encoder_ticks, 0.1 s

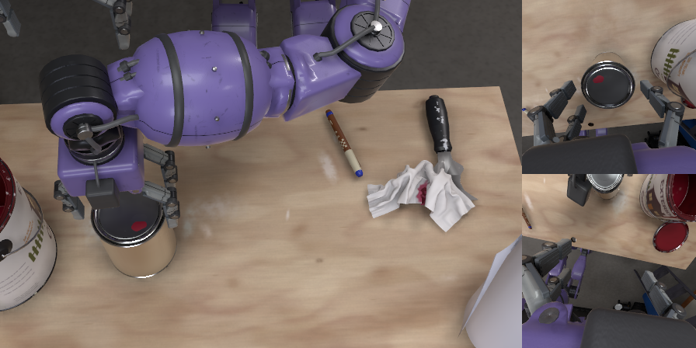R joints 51 119 15 120 -51 103 -132, 392 -291 1152, 0 0 -100, 0 -100 0, 128. L joints 124 11 -58 61 81 -105 80, 569 -241 998, 0 1 -100, 7 -100 -1, 112. Torso joints 358. Camera 965 -70 1776, -49 2 -87, 4 100 0
2624,3397,2216,3410,1473,3218,541,128,3462,2179,1387,2747,2974,848,2954,112,358

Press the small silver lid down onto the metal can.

2624,3397,2216,3410,1473,3218,542,128,3461,2179,1387,2748,2973,848,2955,114,358
